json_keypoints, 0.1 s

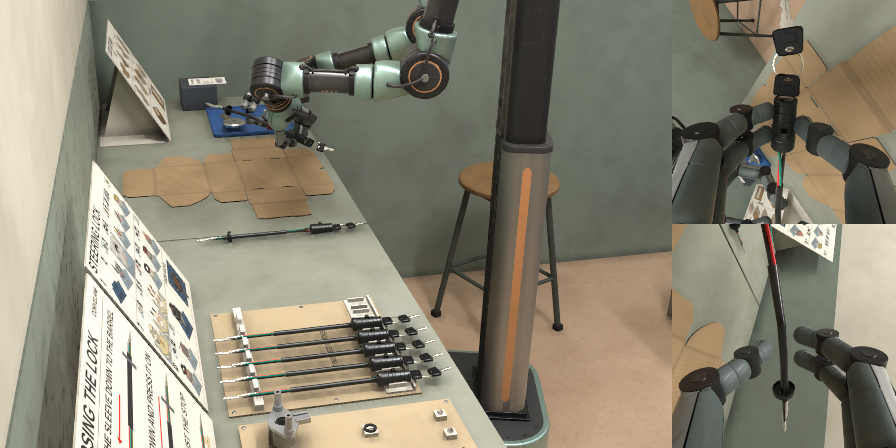R 521 -18 191, 48 85 -20, 0 23 97, 17, tips 0 -18 146, 12 16 147, -12 16 147. L 404 65 166, -16 -67 -73, 46 60 -65, 15, tips 0 16 145, 12 -16 146, -12 -16 147. Base. Camera 174 1969 804, 7 -91 -41, -100 -8 1
{"right": {"points": [463.1, -120.1, 215.2, 520.6, -21.9, 172.9, 520.5, -13.3, 208.7], "thumb": [0.0, -17.8, 146.0], "index": [11.5, 16.4, 146.7], "middle": [-11.5, 16.1, 146.5]}, "left": {"points": [423.4, 144.6, 253.0, 412.0, 75.3, 154.1, 396.0, 54.1, 177.1], "thumb": [0.0, 16.5, 144.9], "index": [11.5, -15.6, 146.4], "middle": [-11.5, -15.9, 146.6]}, "base": [0.0, 0.0, 0.000]}

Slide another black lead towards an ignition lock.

{"right": {"points": [466.3, -113.7, 213.5, 523.8, -15.5, 171.1, 523.7, -6.9, 206.9], "thumb": [0.0, -17.7, 146.0], "index": [11.5, 16.6, 146.7], "middle": [-11.5, 16.3, 146.4]}, "left": {"points": [423.4, 144.8, 253.1, 408.7, 71.0, 159.1, 399.5, 58.8, 172.3], "thumb": [0.0, -7.5, 133.0], "index": [11.5, 3.6, 138.8], "middle": [-11.5, 1.6, 139.1]}, "base": [0.0, 0.1, 0.000]}
